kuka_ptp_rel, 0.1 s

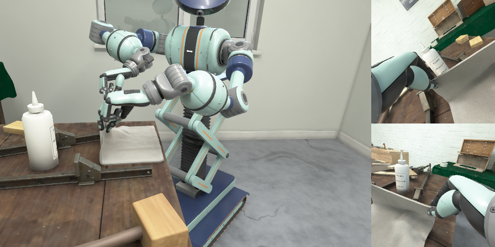R joints 101 15 -104 105 -143 88 -44, 617 23 909, 49 26 -83, 79 -53 29, 0, tips 14 40 125, 17 52 126, 6 45 63, -10 43 56. L joints 63 24 -22 61 68 -64 -34, 766 208 905, 31 -28 -91, -68 61 -42, 0, tips 16 -48 124, 15 -62 125, 6 -45 62, -10 -43 56. Torso joints 255. Camera 1168 732 1185, -76 -53 -37, -59 81 6

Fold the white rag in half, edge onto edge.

R: PTP_REL {A1 -0.35, A2 -1.92, A3 0.17, A4 0.80, A5 0.16, A6 2.22, A7 1.62}
L: PTP_REL {A1 -1.51, A2 2.65, A3 -0.38, A4 3.34, A5 1.16, A6 -0.98, A7 1.54}
L: GRIP(0.2)
